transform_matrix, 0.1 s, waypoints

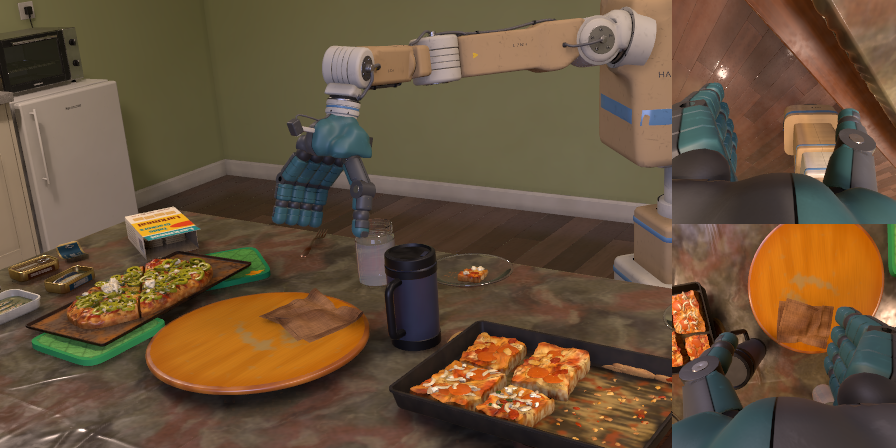R 410 -877 234, 25 -26 -93, -82 -58 -6, 139, tips 0 -84 180, 43 81 183, 14 81 183, -14 81 183, -43 81 183. L 652 241 94, -2 0 -100, 0 -100 0, 156, tips 0 97 180, 43 -93 183, 14 -93 183, -14 -93 183, -43 -93 183. Camera 1952 -1021 728, -95 10 -31, 13 99 -9
right matrix: 0.523 -0.816 0.246 0.410 -0.776 -0.575 -0.259 -0.877 0.353 -0.055 -0.934 0.234; gripper: 0.139; thumb: 0.000 -0.084 0.180; index: 0.043 0.081 0.183; middle: 0.014 0.081 0.183; ring: -0.014 0.081 0.183; little: -0.043 0.081 0.183
left matrix: 1.000 0.000 -0.020 0.652 0.000 -1.000 0.003 0.241 -0.020 -0.003 -1.000 0.094; gripper: 0.156; thumb: 0.000 0.097 0.180; index: 0.043 -0.093 0.183; middle: 0.014 -0.093 0.183; ring: -0.014 -0.093 0.183; little: -0.043 -0.093 0.183

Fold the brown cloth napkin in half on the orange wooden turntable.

right matrix: 0.409 -0.896 0.170 0.441 -0.831 -0.443 -0.336 -0.800 0.376 -0.004 -0.926 0.234; gripper: 0.140; thumb: 0.000 -0.083 0.180; index: 0.043 0.082 0.183; middle: 0.014 0.082 0.183; ring: -0.014 0.082 0.183; little: -0.043 0.082 0.183
left matrix: 1.000 0.000 -0.020 0.651 0.000 -1.000 0.003 0.242 -0.020 -0.003 -1.000 0.095
